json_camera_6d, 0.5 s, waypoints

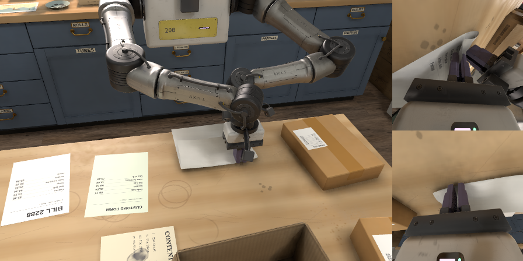R 121 68 899, -1 77 64, -98 10 -14, 8. L 123 26 949, -4 98 -20, 11 -19 -97, 2. Base. Camera 1503, 1 -78 -63
{"right": {"position": [0.121, 0.068, 0.899], "rotation": [0.175, 0.630, -0.757, -0.985, 0.100, -0.144], "gripper": 0.008}, "left": {"position": [0.123, 0.026, 0.949], "rotation": [0.993, 0.064, 0.101, 0.111, -0.193, -0.975], "gripper": 0.002}, "base": [0.000, 0.000, 0.000]}

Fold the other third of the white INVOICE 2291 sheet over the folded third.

{"right": {"position": [0.154, 0.068, 0.906], "rotation": [0.174, 0.628, -0.759, -0.985, 0.099, -0.144], "gripper": 0.009}, "left": {"position": [0.124, 0.027, 0.948], "rotation": [0.993, 0.060, 0.101, 0.111, -0.199, -0.974], "gripper": 0.000}, "base": [0.000, 0.001, 0.000]}
